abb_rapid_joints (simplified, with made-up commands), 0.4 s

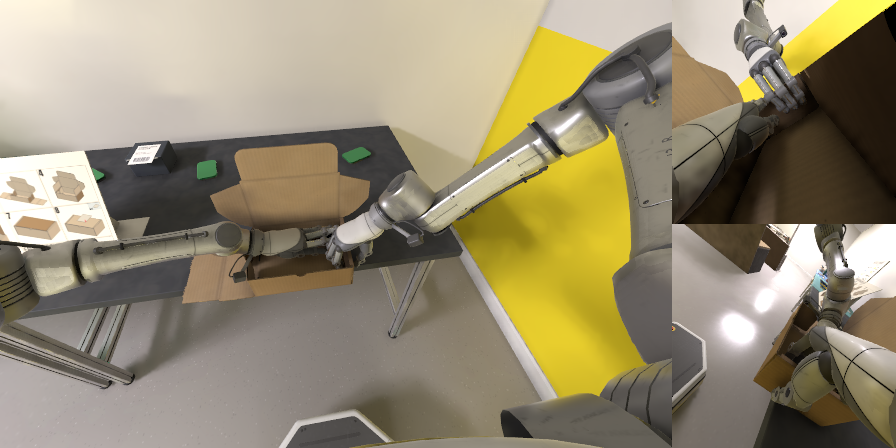R joints 93 56 -131 115 5 9 62, 489 -100 894, 0 6 -100, -2 100 6, 23, tips 15 31 135, 26 70 136, 7 69 135, -11 70 131. L joints 56 47 -79 106 116 -16 -54, 545 -7 846, 3 -47 -88, -9 88 -47, 50, tips 30 -105 101, 27 -163 93, 3 -178 91, -19 -156 106. Torso joints 754. Base. Camera 130 -12 1452, 66 -10 -74, -15 -99 0
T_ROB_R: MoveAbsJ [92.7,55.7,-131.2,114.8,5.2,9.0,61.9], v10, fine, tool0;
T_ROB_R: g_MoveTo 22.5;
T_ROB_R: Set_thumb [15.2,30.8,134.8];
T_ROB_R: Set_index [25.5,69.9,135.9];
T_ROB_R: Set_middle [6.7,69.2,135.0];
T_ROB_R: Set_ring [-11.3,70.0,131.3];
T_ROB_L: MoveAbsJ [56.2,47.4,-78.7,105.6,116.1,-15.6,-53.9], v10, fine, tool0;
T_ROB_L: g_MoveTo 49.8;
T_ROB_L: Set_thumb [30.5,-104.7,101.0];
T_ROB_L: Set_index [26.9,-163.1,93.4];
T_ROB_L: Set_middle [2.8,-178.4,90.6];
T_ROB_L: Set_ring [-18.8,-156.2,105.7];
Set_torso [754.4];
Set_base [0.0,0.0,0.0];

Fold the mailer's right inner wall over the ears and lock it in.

T_ROB_R: MoveAbsJ [92.8,55.8,-131.3,114.9,5.2,9.0,61.9], v10, fine, tool0;
T_ROB_R: g_MoveTo 23.9;
T_ROB_R: Set_thumb [15.3,30.3,133.8];
T_ROB_R: Set_index [25.4,70.8,135.9];
T_ROB_R: Set_middle [6.7,69.9,135.0];
T_ROB_R: Set_ring [-11.3,71.0,131.3];
T_ROB_L: MoveAbsJ [70.4,48.4,-92.4,109.2,113.1,-9.2,-43.0], v150, fine, tool0;
T_ROB_L: g_MoveTo 13.6;
T_ROB_L: Set_thumb [30.3,-104.0,101.7];
T_ROB_L: Set_index [33.8,-130.6,124.6];
T_ROB_L: Set_middle [8.8,-137.4,132.6];
T_ROB_L: Set_ring [-18.7,-155.8,105.6];
Set_base [-0.1,0.0,0.0];
